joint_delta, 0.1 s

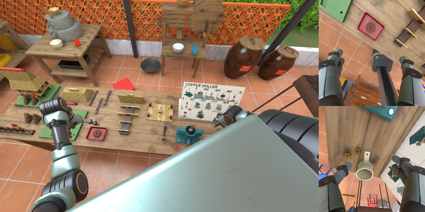R joints -39 56 95 42 -55 20, 228 -540 890, 0 -15 -99, 99 -16 3, 94, tips 0 -56 146, 12 54 147, -12 55 147. L joints 24 0 79 0 -103 90, 545 236 1011, 0 0 -100, 0 -100 0, 126, tips 0 75 145, 12 -74 147, -12 -74 147. Torso joints 933. Base. Head -26 57. Camera 116 -32 1680, 48 -23 -84, -44 -90 0

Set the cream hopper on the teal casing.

R493521387637584412500t500500500i500500500m500500500 L499500501500500500500 B500500500
